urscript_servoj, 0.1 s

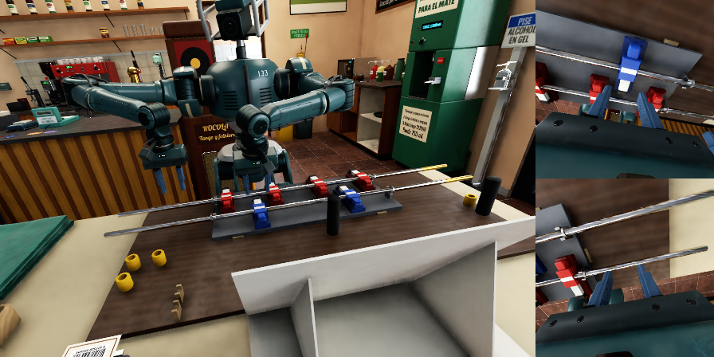R joints 110 65 -118 124 -88 78 56, 369 -270 126, 0 0 -100, 0 -100 0, 43. L joints 87 5 -92 72 -77 93 66, 439 -29 119, -28 0 -96, 0 -100 0, 46. Torso joints 380. Base. Camera 1057 -83 438, -90 13 -43, 17 98 -7
servoj([1.9203, 1.1380, -2.0524, 2.1614, -1.5399, 1.3576, 0.9860]) # right
rq_move(155) # right
servoj([1.5158, 0.0948, -1.6117, 1.2574, -1.3522, 1.6212, 1.1594]) # left
rq_move(148) # left
set_torso([0.380])
set_base([0.000, 0.000, 0.0000])

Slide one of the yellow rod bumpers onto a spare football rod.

servoj([1.9194, 1.1439, -2.0537, 2.1602, -1.5409, 1.3557, 0.9794]) # right
servoj([1.5155, 0.0883, -1.6128, 1.2510, -1.3524, 1.6224, 1.1600]) # left
set_base([0.000, -0.005, 0.0001])
